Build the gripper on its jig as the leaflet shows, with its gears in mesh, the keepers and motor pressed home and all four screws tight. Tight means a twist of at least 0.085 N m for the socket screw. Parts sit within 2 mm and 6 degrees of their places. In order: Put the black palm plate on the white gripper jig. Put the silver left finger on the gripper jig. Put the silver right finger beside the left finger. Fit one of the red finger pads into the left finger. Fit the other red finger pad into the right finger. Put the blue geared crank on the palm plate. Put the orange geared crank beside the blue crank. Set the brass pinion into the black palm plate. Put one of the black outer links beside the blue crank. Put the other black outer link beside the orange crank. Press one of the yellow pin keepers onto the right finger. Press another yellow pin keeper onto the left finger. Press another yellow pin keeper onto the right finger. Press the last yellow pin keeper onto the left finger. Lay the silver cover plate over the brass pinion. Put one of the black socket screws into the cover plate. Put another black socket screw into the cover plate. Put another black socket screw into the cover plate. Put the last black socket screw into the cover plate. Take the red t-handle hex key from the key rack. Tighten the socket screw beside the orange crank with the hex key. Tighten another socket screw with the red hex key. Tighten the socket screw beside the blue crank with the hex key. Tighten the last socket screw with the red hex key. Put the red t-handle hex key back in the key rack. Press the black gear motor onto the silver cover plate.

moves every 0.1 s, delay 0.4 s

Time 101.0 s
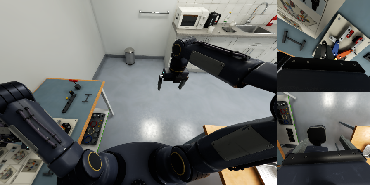C551 R536603342500600500600500506110e567534270 L335678296500600500465500594015e390564300

L501499499501500500500
hold
hold
hold
hold
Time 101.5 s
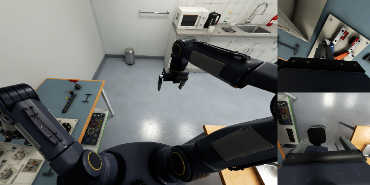C551 R536603342500600500600500506110e567534270 L333682298500600500468500595015e388567301

hold
L501501500
L501503501
L500504501
L500503500500501501500
L501505499
L501507499
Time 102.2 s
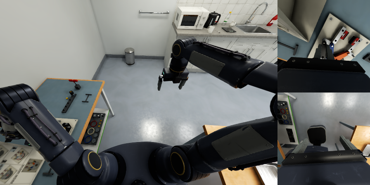C551 R536603342500600500600500506110e567534270 L333683299500600500468500595015e388568301

L501508499
L501507499
L501504499
hold
hold
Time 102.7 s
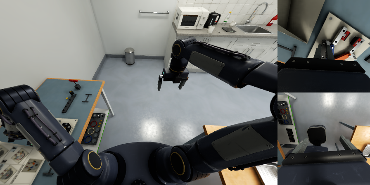C551 R536603342500600500600500506110e567534270 L333686299499600500469500595015e386570302

L501499499500500500510
L501499499500500500503
hold
hold
L500499501
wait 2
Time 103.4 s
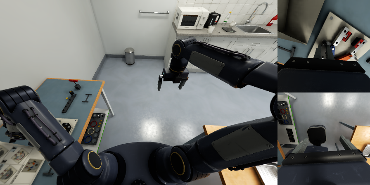C551 R536603342500600500600500506110e567534270 L333687299499600500469500595022e386570302

hold
hold
L501491499
L501483499
L503478503
L505479506
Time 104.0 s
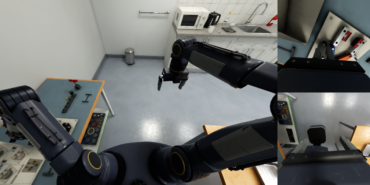C551 R536603342500600500600500506110e567534270 L333687299499600500469500595018e386571302

L506483507
L505490505
L503495503
hold
hold
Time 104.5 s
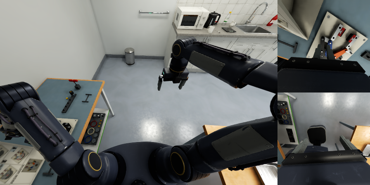C551 R536603342500600500600500506110e567534270 L335678301499600500469500595018e391564301

hold
B505505498
B513514494
B521523490
B529531486
L499501501 B535537483
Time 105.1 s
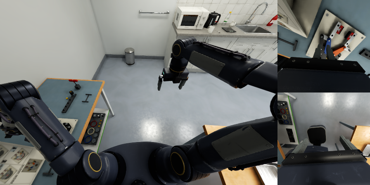C551 R536603342500600500600500506110e566534271 L335677302499600500469499595018e391563302

B539542481
B543546479
B543545479
B542544480
B538541482
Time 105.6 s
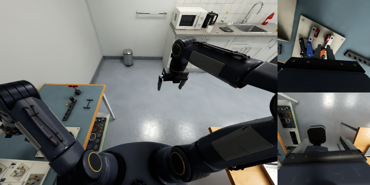C551 R536603342500600500600500506110e566534271 L335677302499600500469499595018e391563302

B533536484
B526528487
B517518491
B509510495
hold
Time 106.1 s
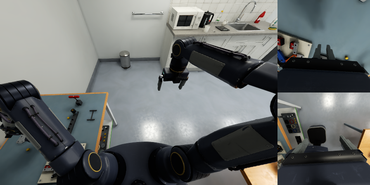C551 R536603341500600500600500506110e568534270 L336677302499600500469500595018e392563301

hold
hold
hold
hold
hold
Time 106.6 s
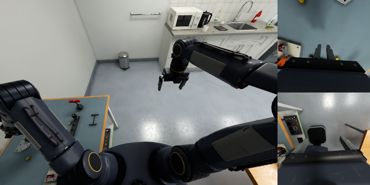C551 R536603341500600500600500506110e567534270 L336677302499600500469500595018e392563301

hold
L500499489500496500512
L498500477500491500500
L496500463500484500500
L494500450500479500500
L493500441501475500500
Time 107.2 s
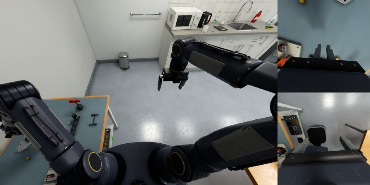C551 R536603342500600500600500506110e567534270 L335677302499600500469500595018e391563301

L492500437501473500500
L493500436500473500500
L493500438500473500500e481510482
L493500436500472500500
L492500435500473500500
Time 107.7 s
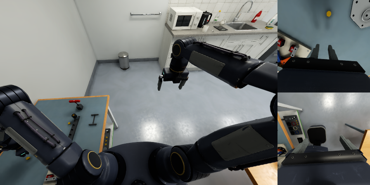C551 R536603342500600500600500506110e567534270 L332678277500600501437499577030e383563292

L493501435500474500500
L494501438500476500500
L497500439500481500500
L500502445500487500500
L501511460e486519479
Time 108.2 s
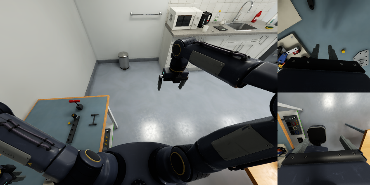C551 R536603342500600500600500506110e567534271 L327678243500600501407500537030e372570280

L502520473
L502520486499500501500
L501515494
L501507499
L501501500500500500500
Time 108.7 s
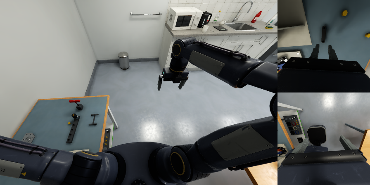C551 R536603342500600500600500506110e567534271 L325682216500600501401500512030e363580267

hold
hold
hold
hold
hold
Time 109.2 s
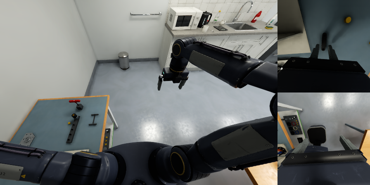C551 R536603342500600500600500506110e567534271 L325687214500600500401500511030e361583266

hold
hold
L501505499
L501511499
L501512499
L501508499
L501503499
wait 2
L501500499500500500470
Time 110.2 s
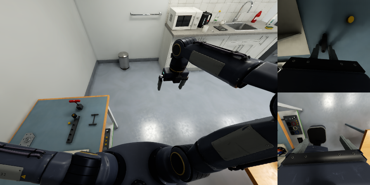C551 R536603342500600500600500506110e567534271 L325692214500600500401500511030e360586265

hold
L501499500
hold
hold
hold
hold
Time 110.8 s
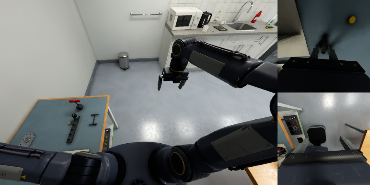C551 R536603342500600500600500506110e567534271 L325693214500600500401500511017e360586265

hold
L501488502500499500500
L500477507500497500500
L499473524500491500500
L500477541500484500500
L505484553500477500500e518484541
L515490558500472500500
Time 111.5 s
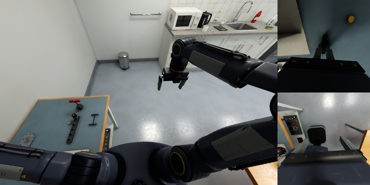C551 R536603342500600500600500506110e567534271 L325688215500600500400500509015e362583266

L530494552500471500500
L542494546500470500500
L550493539501470500500
L553494536501470500500e537477527
L553494534500471500500
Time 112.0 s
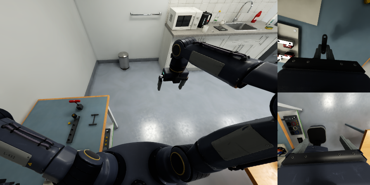C551 R536603342500600500600500506110e567534271 L331680242500600500406499467015e373572286

L552495533500472499500
L549495531500474499500
L544497528500476500500
L534502521500481500500
L525508515501486499500
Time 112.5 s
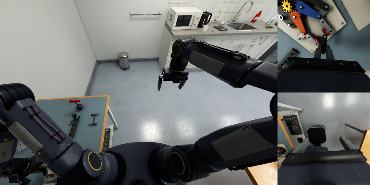C551 R536603342500600500600500506110e567534271 L359677261499600500437499422015e394559299

L514512509501493499500
L506513504500497500500
L502508500
hold
L500499499
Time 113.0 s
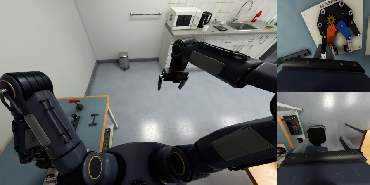C551 R536603342500600500600500506110e567534270 L376680272500600500465500406015e405557305

hold
hold
hold
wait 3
L501502499
L501504498501501501500
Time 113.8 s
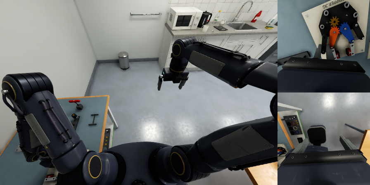C551 R536603342500600500600500506110e567534270 L376682272499600500466500406015e404558306

L500504498
L500504499
L500506500
L501508499
L501508499e495509506
L501507499
L500504499
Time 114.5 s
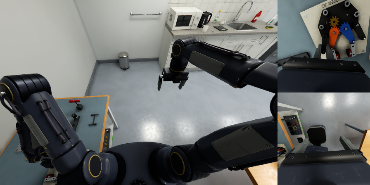C551 R536603342500600500600500506110e567534271 L376684272499600501465500406015e401560306

hold
hold
L500500499500500501510
L500500499500500501503
hold
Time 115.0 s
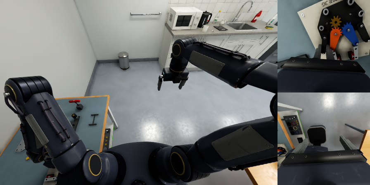C551 R536603342500600500600500506110e567534270 L376688272499600500465500406015e399563307

L500500499500500500500
hold
hold
L501499500
hold
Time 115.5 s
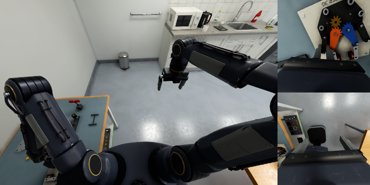C551 R536603342500600500600500506110e567534270 L376688272498600500465500406018e399563307

hold
hold
L500490500
L499482503500501500512
L493480516500506500500
L486483531500512500500
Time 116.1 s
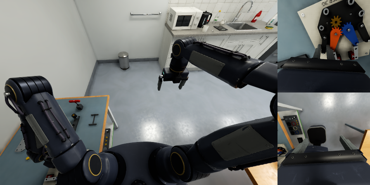C551 R536603342500600500600500506110e567534270 L376688272498600500465500406018e399563308

L481491542500516500500
L478497550500519499500
L477500552499520499500e516518523
L477500552500520500500e512519521
L477499552501520500500
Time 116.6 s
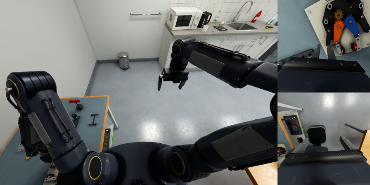C551 R536603342500600500600500506110e567534271 L372680282498600501454500411030e411558310

L477500551501519500500
L479502547500518500500
L482504541500516500500
L486509532501512500500
L490514522501508500500
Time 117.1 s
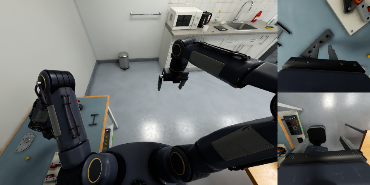C551 R536603342500600500600500506110e567534270 L360679311500600500424500435030e416568319

L495515512501505500500
L498511504
L500506500
hold
hold
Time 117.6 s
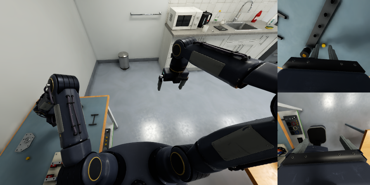C551 R536603342500600500600500506110e567534270 L353685329500600500411500454030e413577324

hold
hold
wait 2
L500505499
L499511498
L499512498
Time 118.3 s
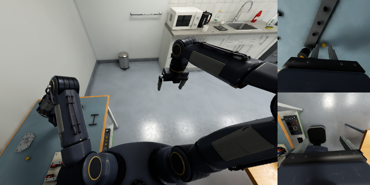C551 R536603342500600500600500506110e567534270 L352687330500600500411500455030e412578324

L500509499
L501505499
hold
hold
L500499500500500500470
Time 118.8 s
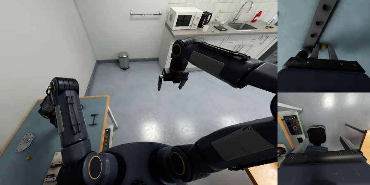C551 R536603342500600500600500506110e567534270 L352692329500600500411500454030e410581325

hold
L501499499
hold
hold
hold
L500499499
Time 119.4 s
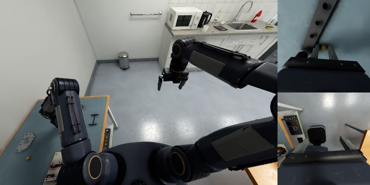C551 R536603342500600500600500506110e567534270 L352692330500600500411500454029e410582325

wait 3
L501489497
L503479492
L508474478500499500500e509477492
L514476463500498500500e509473488
L517482452500497500500
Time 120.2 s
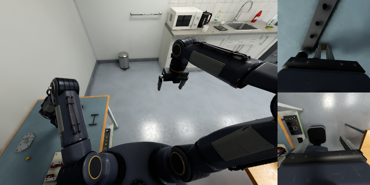C551 R536603342500600500600500506110e567534270 L352692329500600500411500455015e410581325

L519488445499497500500
L520492444499498500500
L520493444500498499500
L520493443500497499500
L520494444499497500500
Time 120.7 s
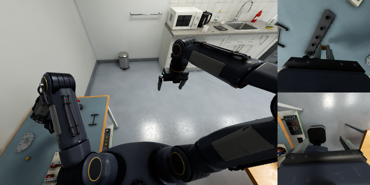C551 R536603342500600500600500506110e567534270 L358680312500600501413500452015e413565316

L519495446499497500500
L518496451500497500500e485487474
L514502461500498500500e483494479
L510509471e480501483
L506512483e482505490
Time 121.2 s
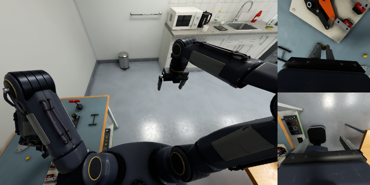C551 R536603342500600500600500506110e567534270 L368677282500600500415500448015e405553300

L503511492e486507496
L501506497e493505499
L500502499500499500500e497502500
hold
L500499499500500500500
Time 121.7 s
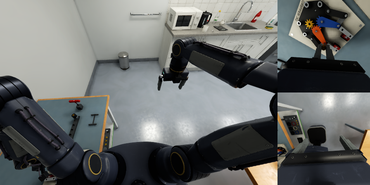C551 R536603342500600500600500506110e567534271 L373681266500600500416500445015e396553293

hold
hold
hold
hold
hold
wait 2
